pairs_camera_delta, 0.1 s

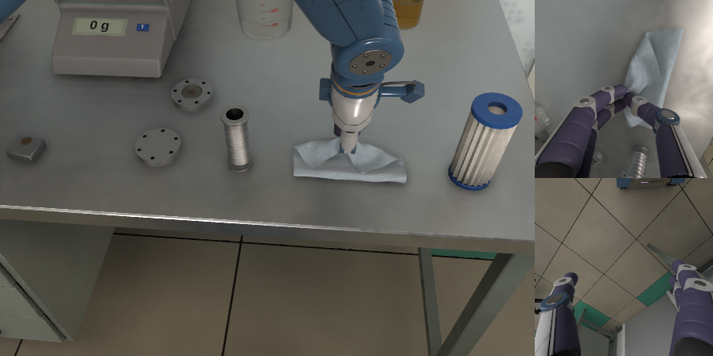R 456 211 420, 3 64 77, -63 -58 52, 126, tips 0 -75 146, 12 74 147, -12 74 147. L 116 -67 725, 8 34 94, -10 94 -33, 0, tips 0 8 146, 12 -4 148, -12 -4 147. Camera 565, -4 -64 -77

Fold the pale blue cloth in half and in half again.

R: position x=+0 y=+0 z=-1 rotation rx=+0.1 ry=+0.1 rz=-0.1 | L: position x=-3 y=+26 z=-13 rotation rx=-5.2 ry=-0.5 rz=+0.9 grip=+1 thumb thumb_x=+0 thumb_y=-7 thumb_z=-3 index index_x=+0 index_y=+6 index_z=-3 middle middle_x=+0 middle_y=+5 middle_z=-3
